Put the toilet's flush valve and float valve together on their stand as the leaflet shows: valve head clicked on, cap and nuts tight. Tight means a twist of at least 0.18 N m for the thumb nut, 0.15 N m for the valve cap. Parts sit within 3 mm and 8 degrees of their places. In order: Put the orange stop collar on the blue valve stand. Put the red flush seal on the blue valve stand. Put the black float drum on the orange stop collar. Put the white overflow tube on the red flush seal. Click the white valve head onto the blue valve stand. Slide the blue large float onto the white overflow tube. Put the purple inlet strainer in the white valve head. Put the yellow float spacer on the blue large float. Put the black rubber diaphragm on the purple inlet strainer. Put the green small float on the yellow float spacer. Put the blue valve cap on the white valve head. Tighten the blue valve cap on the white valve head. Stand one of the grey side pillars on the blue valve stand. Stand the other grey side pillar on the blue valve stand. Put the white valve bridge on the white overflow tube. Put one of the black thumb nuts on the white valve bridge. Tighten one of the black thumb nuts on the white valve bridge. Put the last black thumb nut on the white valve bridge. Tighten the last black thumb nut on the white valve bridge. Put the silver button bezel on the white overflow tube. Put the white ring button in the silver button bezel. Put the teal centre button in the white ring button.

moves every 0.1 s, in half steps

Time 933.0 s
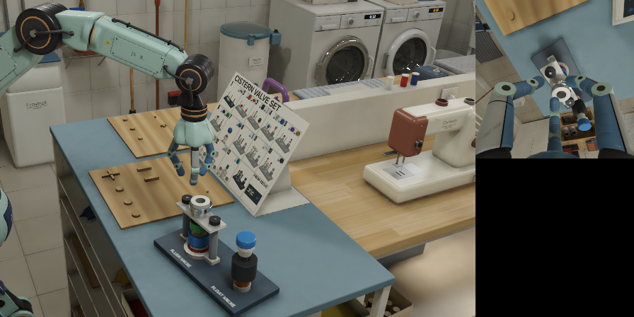C527 R482665547500600500594500466039t500473646i524514646m476514647e398587564

B499524500
B499525500
B499527500
B498529500
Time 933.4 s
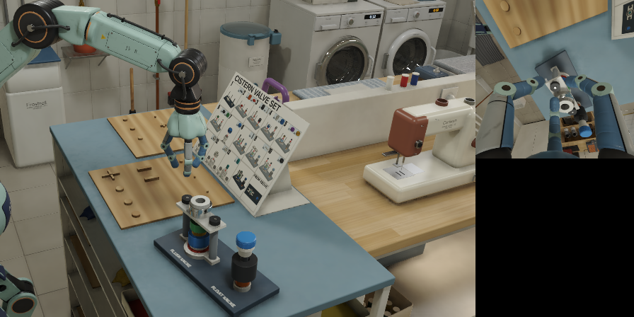C527 R478665557500600500594500466039t500473646i524514646m476514647e394587574

B498530500
B498531500
B499532499
B499533499
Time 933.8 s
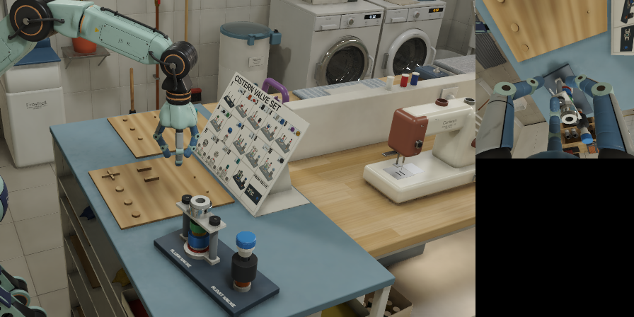C527 R471665569500600500594500466039t500473646i524514646m476514647e388587586

B498534500
B498535500
B498536500
B498538500
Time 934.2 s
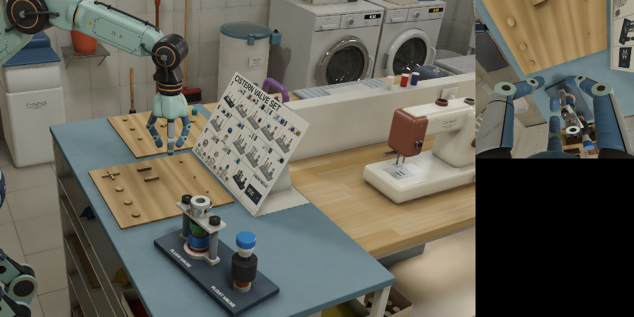C527 R465665583500600500594500466039t500473646i524514646m476514647e381587600

B498539500
B498540500
B498539500
B498540500
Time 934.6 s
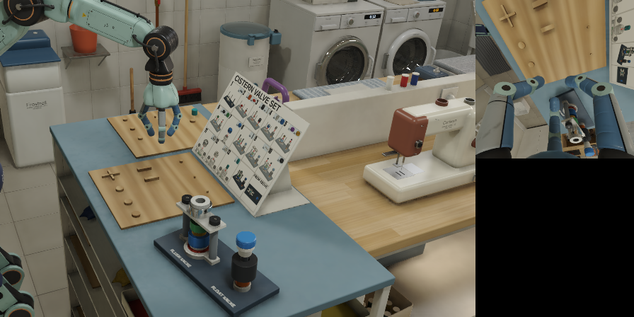C527 R457665599500600500594500466039t500473646i524514646m476514647e373587615

B498540500
B498540500
B498541500
B499540500
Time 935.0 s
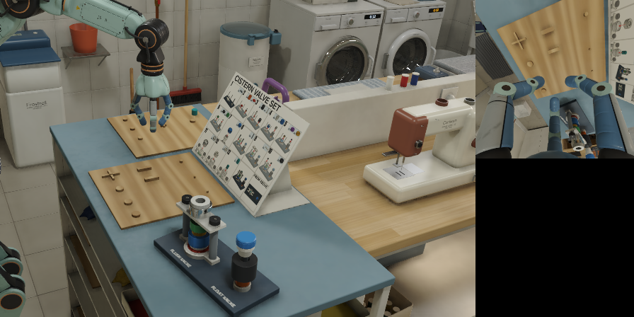C527 R450665613500600500594500466039t500473646i524514646m476514647e366587631

B499541500
B498540500
B498540499
B498539499
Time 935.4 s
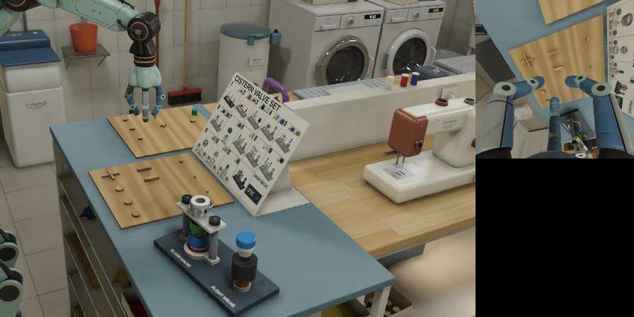C527 R442665630500600500594500466039t500473646i524514646m476514647e358587647

B498539500
B498539500
B498538500
B498538500
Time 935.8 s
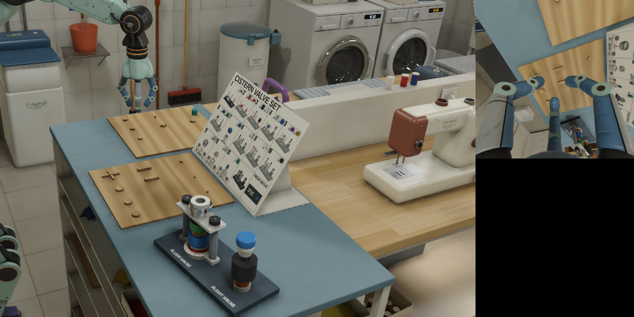C527 R435665644500600500594500466039t500473646i524514646m476514647e350587663

B498536500
B498535500
B498534500
B499533500
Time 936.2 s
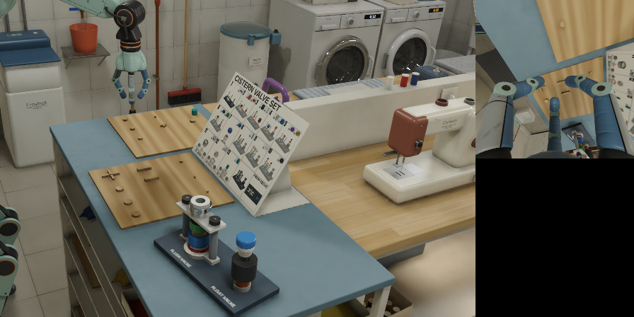C527 R428665658500600500594500466039t500473646i524514646m476514647e344587677

B499531500
B498530500
B498529500
B499528500
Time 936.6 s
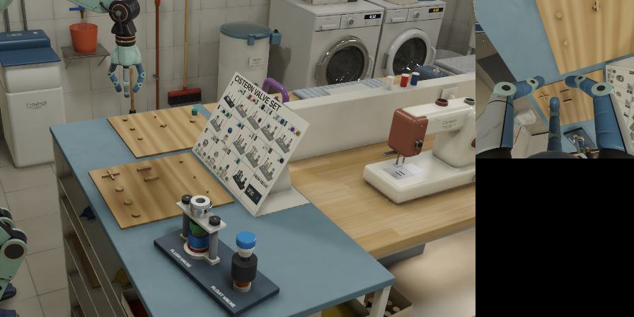C527 R422665672500600500594500466039t500473646i524514646m476514647e338587689

B499526500
B499525500
B499523500
B499521500
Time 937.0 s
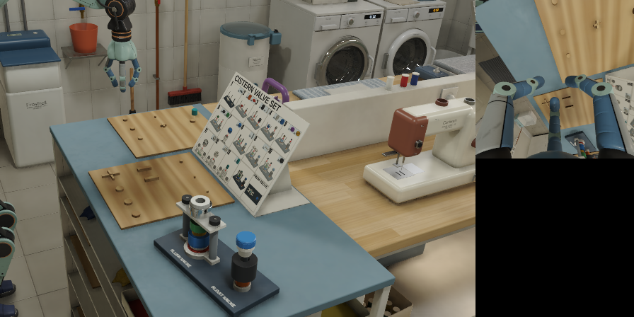C527 R417665682500600500594500466039t500473646i524514646m476514647e333587699

B499520500
B499518500
B499516500
B499514499
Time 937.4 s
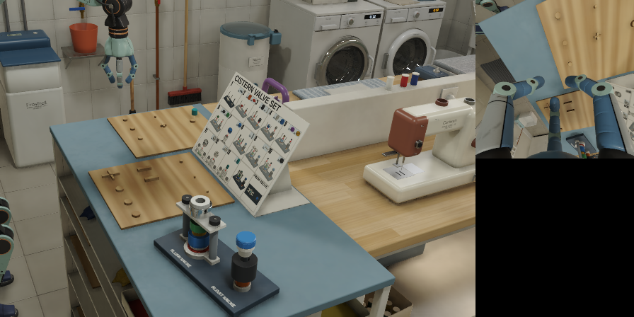C527 R413665689500600500594500466039t500473646i524514646m476514647e329587706

B499512499
B500510500
B500508501
B500506500
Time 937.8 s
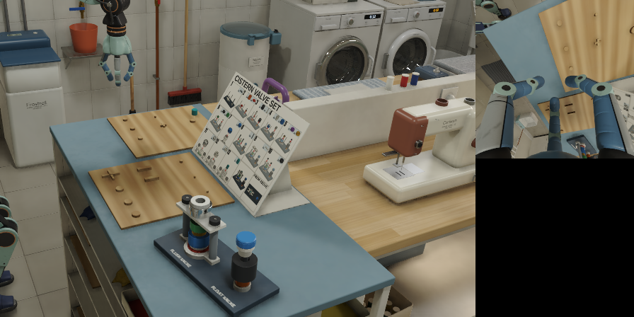C527 R411665693500600500594500466039t500473646i524514646m476514647e328587710

B500504500
hold
B502503500
B507509500
